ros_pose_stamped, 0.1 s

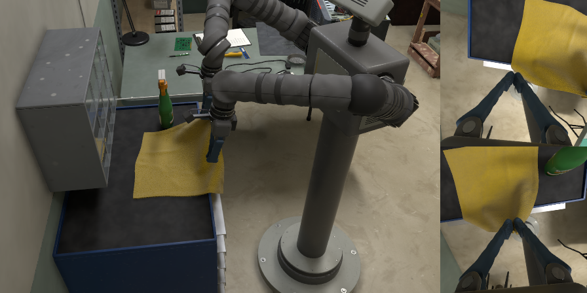R 537 -56 266, 13 -4 -99, -27 -96 0, 4. L 593 146 268, 16 -4 -99, -27 -96 0, 0. Camera 913 977 1116, -28 -69 -67, -92 38 0
right_pose: {position: {x: 0.5369, y: -0.0562, z: 0.2660}, orientation: {x: 0.988, y: -0.137, z: 0.065, w: 0.011}}
right_gripper: {position: 0.0042}
left_pose: {position: {x: 0.5931, y: 0.1462, z: 0.2684}, orientation: {x: 0.987, y: -0.136, z: 0.083, w: 0.010}}
left_gripper: {position: 0.0000}

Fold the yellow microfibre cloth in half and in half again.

right_pose: {position: {x: 0.5359, y: -0.0538, z: 0.2701}, orientation: {x: 0.989, y: -0.137, z: 0.051, w: 0.008}}
right_gripper: {position: 0.0062}
left_pose: {position: {x: 0.5921, y: 0.1476, z: 0.2724}, orientation: {x: 0.988, y: -0.137, z: 0.073, w: 0.006}}
